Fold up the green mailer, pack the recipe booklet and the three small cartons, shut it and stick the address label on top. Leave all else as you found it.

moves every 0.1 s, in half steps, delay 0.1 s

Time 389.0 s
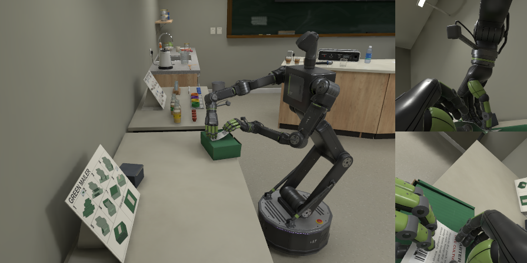C522 R522678670500600504500504400030t515524624i521569626m504570625r488570622l473572610e573626744 L539672678412535468520588543015t515468625i521439625m504439625r488438622l472436609e641679649

R504514502 Lt500499499
R505514504
R503516505m500501501
hold
Ri500503500
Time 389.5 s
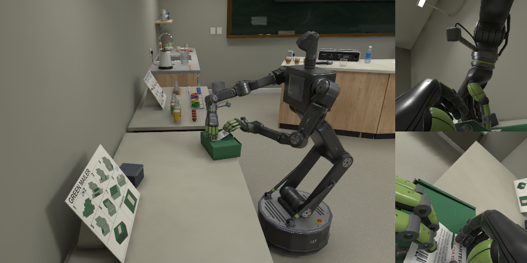C522 R523679669500600502500502400029t515524624i521568625m504568625r488570622l473572610e573627744 L539672678412535468520588543015t515468624i521439625m504439625r488438622l472436609e641679649

Rm500502501
R503514505i500503501 Lt501499500
Rt500500501m500502502
Rt500502500i500501501m500501501
Rt500507499i500498500m500499500 L506498501
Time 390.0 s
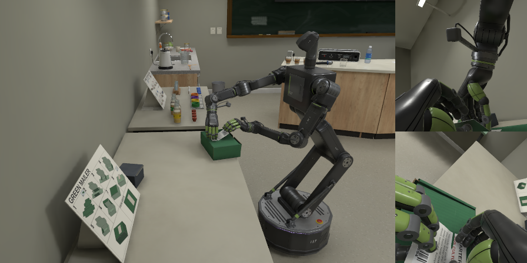C522 R523679669500600502500502400029t515524624i521568625m504568625r488570622l473572610e573627744 L539672678412535468520588543014t515468624i521439625m504439625r488438622l472436609e641679649

L508500502
Rt500504499i500499500 L512500504t501498500e503500493
Rt500501500m500500501 L518500505
Rt500499500i500501500 L522498508
Rm500502501 L525498510
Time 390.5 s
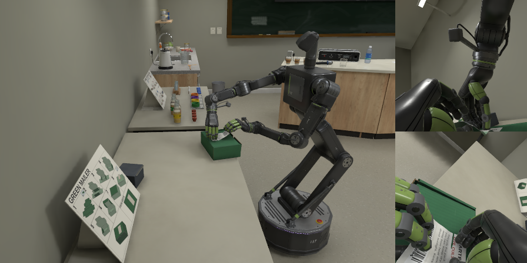C522 R523679669500600502501502400022t515529624i521566625m504566624r488570622l473572610e573627744 L541673678412535468520588543016t515469625i521439625m504439625r488438622l472436609e642679649

Rt500498500 L532496513t501496499
R502512506503500501500t500496501i500505502m500505502 L539494516
Rt499496501i500506502m500506502 L543490515t502495499
Rt498496501i500508502m500506502 L545488514502502499500
Ri500509502 L544484502501504494500t502494499
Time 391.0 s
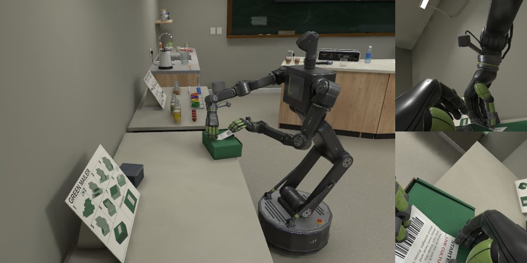C522 R523679669500600503501503400025t517525624i521564624m504566624r488570622l473572610e573627744 L549673680412535468520588543016t514470625i521439625m504439625r488438622l472436609e647681648

Rm499504502 L538482485501506487500
Rt500501500 L528480458500508478500
L523476440500512471500e528494432
Ri500506502 L521472434501514468500t500501500e524486423
L521472434503514467500t500502500e520480425
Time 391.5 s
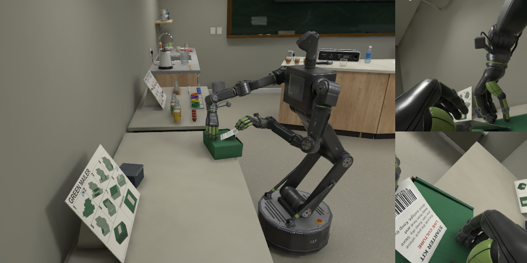C522 R523679670500600502501502400030t515524625i521568625m504569625r488570622l473572610e573627744 L558668674417549474537583541010t516464624i521439625m504439625r488438622l472436609e655682637

Ri500507501 L521478434503514467500t500503500e517476427
Ri500508501m500504502 L521484437501514468500t499503500e516472425
L522492438501514468500e516464425
Ri500508501 L525498439503514467500e518458424
L526502440503514467500e519452426
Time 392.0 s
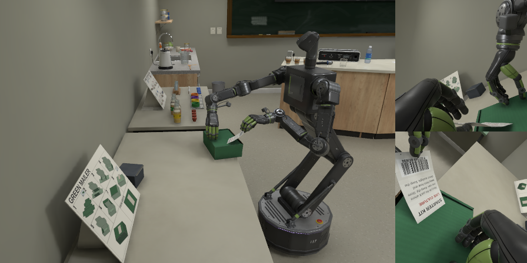C522 R523679670500600502501502400030t515524625i521568625m504569625r488570622l473572610e573627744 L565664656433573485566567535014t515467624i521438625m504439625r488438622l472436609e660674616

Ri500508501 L526502440501514468500e519444426
Ri500508501m500505502 L525502439500514467500
L524504442502514466500
L524504442503514467500
Rm499505502 L522504443503514467500
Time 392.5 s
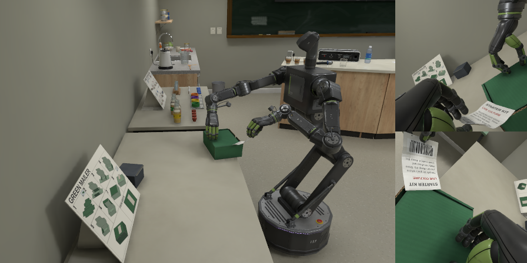C522 R523679670500600502501502400030t515524625i521569625m504569625r488570622l473572610e573627744 L572666639458590494587543524014t515468624i521438625m504439625r488438622l472436609e665658596

L524504444503514467500
Rm499506502 L521504448501514468500
L516504459501510476500
L511500474502506484500
L507500488502504492500
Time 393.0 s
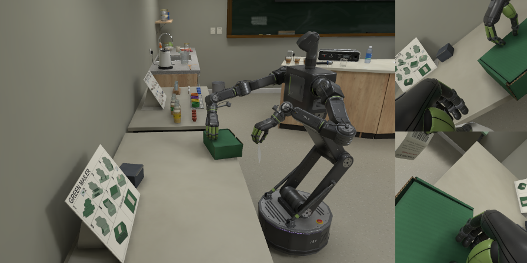C522 R523679670500600502501502400030t515524625i521569625m504569625r488570622l473572610e573627744 L579668624484599498598516513014t515468624i521438625m504439625r488438622l472436609e671642584

hold
hold
hold
Rm500506503
Lt500500501
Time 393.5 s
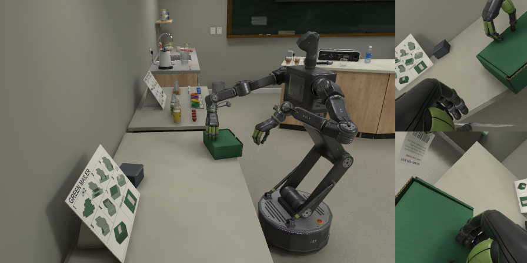C522 R523679670500600502501502400030t515524625i521569625m504569625r488570622l473572610e573627744 L580668623487599499599513512014t515468624i521438625m504439625r488438622l472436609e672640584

Ri501508502
L497500502
Rm499507503
Ri501507501
Rm499507502 Lt500500499
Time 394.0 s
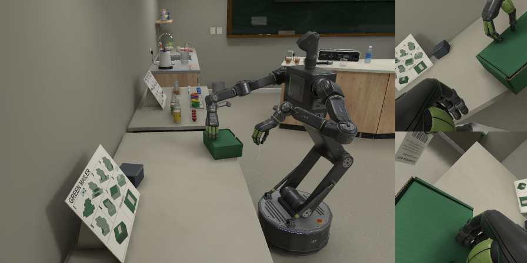C522 R523679670500600502501502400030t515524625i521570626m504569626r488570622l473572610e573627744 L580668623487599499599513512014t515468625i521438625m504439625r488438622l472436609e672640584

L501498502
hold
Ri500506501
R502516503
hold
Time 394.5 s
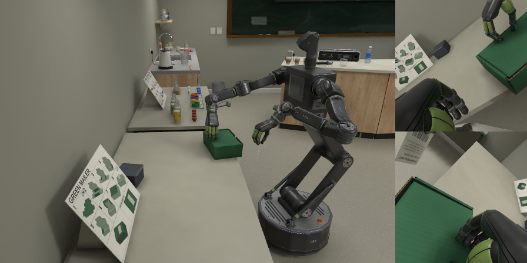C522 R523679670500600502501502400031t515524625i521570626m504569625r488570622l473572610e573627744 L580668623487599499599513512014t515468624i521438625m504439625r488438622l472436609e672640584

hold
hold
Ri500506500
hold
Ri500505500
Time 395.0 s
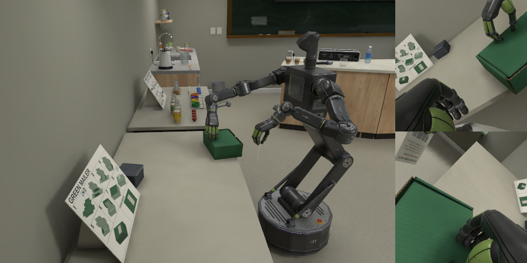C522 R523679670500600502501502400031t515524625i521570626m504569625r488570622l473572610e573627744 L580668623487599499599513512014t515468624i521438625m504439625r488438622l472436609e672640584

Ri500505501 L499496503
R503510505 L495486508498496504500
R506506506i500504501 L493472514495490508500
R510496505503502501500 L487454525493484514500
R513486509502504499500i500502501e494492523 L484440534491480520500
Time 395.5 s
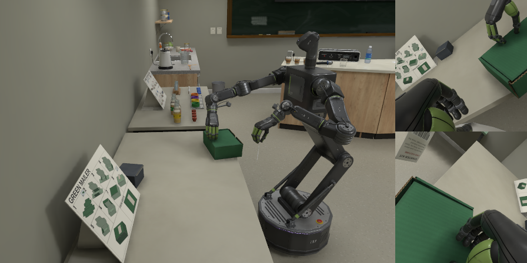C522 R523679670499600503500503400032t515524625i521572626m504570625r488570622l473572610e573627745 L579665624485599497598516515014t515468624i521438625m504439625r488438622l472436609e669642585

R509478521502508499500i500498500 L483432540489478524500
R499470536500512500500i500496500m501498500 L479430542489476524500
R489468560497516502500i500496499m501495498 L472444549488476522500t500499501
R477468579497522502500m501494498 L465464556490478521500
R469470592497526502500 L457486563491480520500e411520562
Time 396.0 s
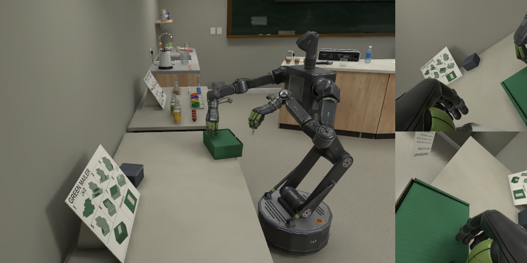C522 R523673677499600503491503400033t515524625i521571626m504573627r488570622l473572610e571626758 L572648634466593483587538533014t515468624i521438625m504439625r488438622l472436609e648649595

R467470593496526500500 L452502566490482518500e420518568
R469470589497526502500 L450510570490482518500e427518576
R474472578497524502500 L448512571491482520500t500500499e435516580
R482480557498518501500 L447512572491482520500t500501499e444516586
R488488536500510500500 L448512571493482519500e456524598
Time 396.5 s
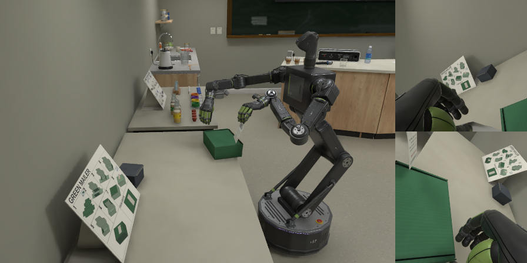C522 R515666702497600500467499406030t515524625i521570625m504570626r488570622l473572610e573624780 L558648652454583469571555543013t515467625i521438625m504439625r488438622l472436609e627655615

R495494515500504500500 L449514569493482519500e462520596
L451514568492482517500
R503498498 L451510565492484517500
L457510559492486517500e463480572
L469506544494490513500e467470548
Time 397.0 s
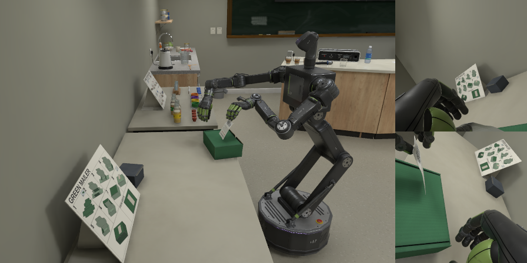C522 R513665707497600499462498407030t515524625i521570625m504570626r488570622l473572610e573623784 L543652671448572454552569550014t515468624i521438625m504439625r488438622l472436609e616657641

L481502526498494508500e475472528
L494500509e487484513
R503498498 L500498500
L503498498500500500500
hold
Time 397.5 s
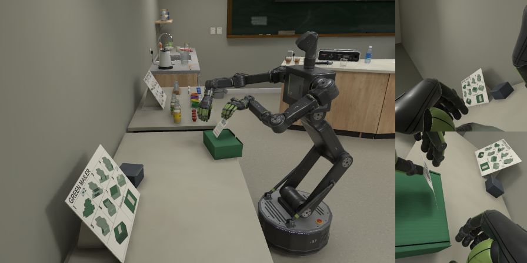C522 R513665707497600499462498407030t515524625i521570625m504570626r488570622l473572610e573623784 L538653678446567449544574551014t515468624i521438625m504439625r488438622l472436609e611652648

hold
hold
L499502498498504501500
L495506496496508500500e496492486
L491512494493510500500
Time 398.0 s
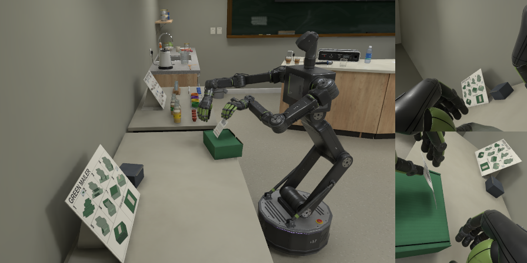C522 R513665707497600499462498407030t515524625i521570625m504570626r488570622l473572610e573623784 L537653678445567449545575550014t515468624i521438625m504439625r488438622l472436609e611652648

L488516493490510499500
L494520494493508500500
L501518497t500499501
L510518501498502501500
L517518504
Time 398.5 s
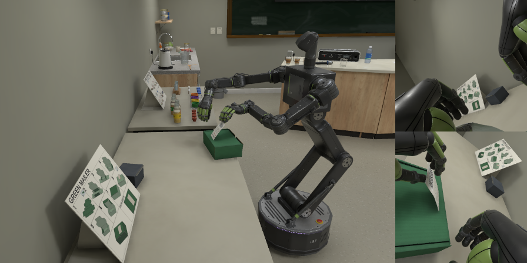C522 R513665707497600499462498407030t515524625i521570625m504570626r488570622l473572610e573623784 L535658677442563449548577542014t515468624i521438625m504439625r488438622l472436609e612653644

L519518504499500503500
L519516504
R505498492500498500500 L519518504t500500499e518524505
R507498481500496500500 L519518504e522528508
R513500458502488499500 L518518502t499501499e519524507
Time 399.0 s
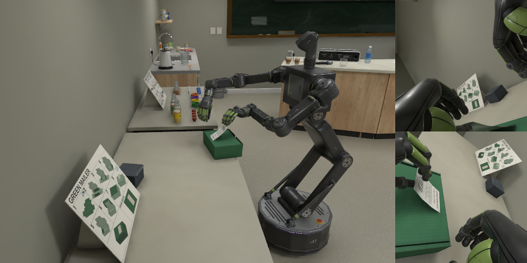C522 R513665706497600499463498407030t515524625i521570625m504570626r488570622l473572610e573623783 L539663679441562449547578541013t515467625i521438625m504439625r488438622l472436609e615657645

R520502432503482498500 L516518502e518520505
R527502413504478500500 L513520501e519520507
R527502406504474500500 L513520501e517520508
R526502404503474498500 L514520503e517518508
R529506408503474498500 L512518504t501500500e517518508
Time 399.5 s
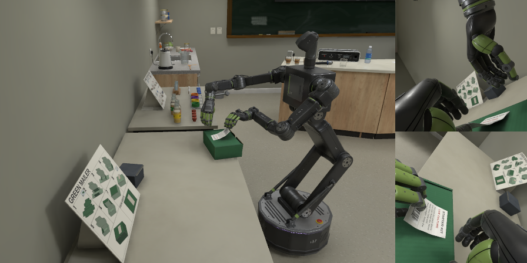C522 R517666688499600502480502402030t515524625i521570625m504569626r488570622l473572610e570622766 L543669680441562449547578541014t514468624i521438625m504439625r488438622l472436609e620663646

R525510429502480499500 L509516503
R522516453500486500500 L508516502
R517524479 L506510501
R515528497 L503506501
R510522505500500500500 L503502501t500500501
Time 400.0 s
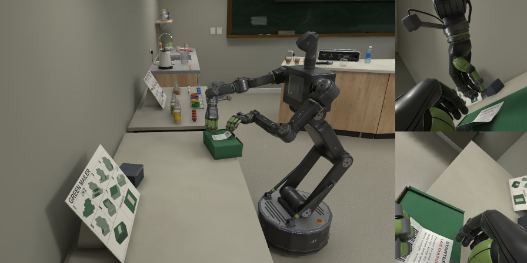C522 R523670670500600503497503400030t515524625i521570625m504569626r488570622l473572610e571623749 L545674680441562449547578541014t515468624i521438625m504439625r488438622l472436609e623666648

R508514502
hold
hold
hold
R503498501
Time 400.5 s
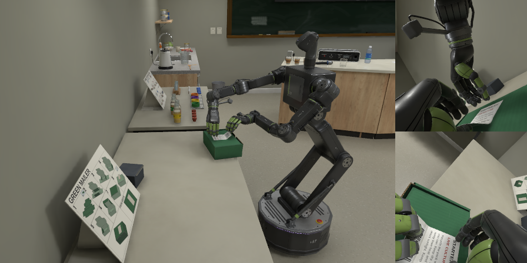C522 R524674671500600503497503400030t515524625i521570625m504569626r488570622l473572610e572626750 L545675680441562449547578541014t515468625i521438625m504439625r488438622l472436609e623667648

Lt500500499
L503496498
hold
hold
hold
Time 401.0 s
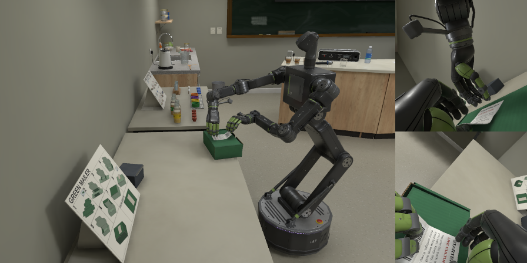C522 R524674671500600503497503400030t515524625i521570625m504569626r488570622l473572610e572626750 L545674680441562449547578541014t515468624i521438625m504439625r488438622l472436609e623667647

hold
R504502500
R504508500501500497500
R506516501
R507520500500500496500
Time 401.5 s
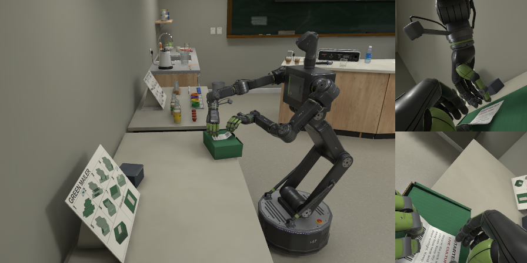C522 R524676671501600504497504400030t515524625i521570625m504569626r488570622l473572610e572626749 L545674680441562449547578541014t515468624i521438625m504439625r488438622l472436609e623667647

R506518501
R504516502
R504516502
R502520503m499501501 Lt499499501
R502522503503500498500m499502501
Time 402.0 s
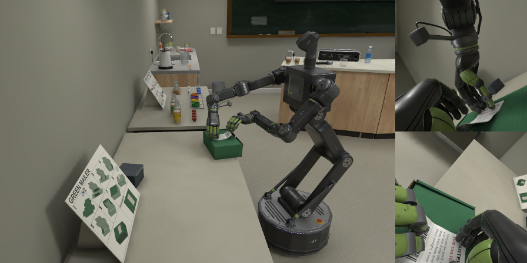C522 R525679671502600502497502400029t515524625i521569625m504568624r488570622l473572610e573628749 L545674680441562449547578541014t515468624i521438625m504439625r488438622l472436609e623667647

hold
R503518505m500503502
R503514505m500504502e501500502
R504504507t500501499e498494504 Lt500501499
R507494507i501502501m500505502e497496507
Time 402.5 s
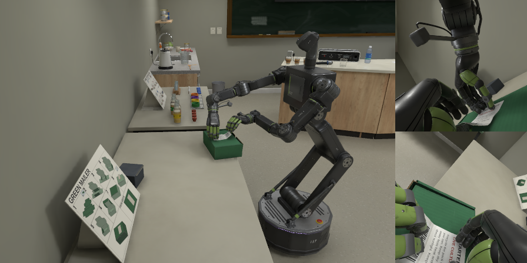C522 R525679671503600502497502400029t515524625i521568625m504567624r488570622l473572610e573628748 L545674680441562449547578541013t515467625i521438625m504439625r488438622l472436609e623667648

R513490506m500504503e496496512
R522488505501500497500i500499500
R525490505501500494500t500499501m500501501
R525498505m500498499
R518506502501500497500m500497498
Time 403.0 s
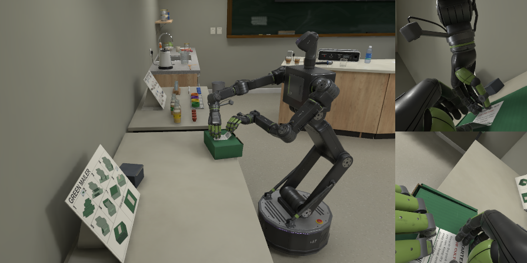C522 R528678672505600503497504400031t515525624i521569626m504573627r488570622l473572610e572627752 L545675680441562449547578541015t515468624i521438625m504439625r488438622l472436609e623667647

R510512501
R506514501
R504518502
R503520505
R503522505i500501500
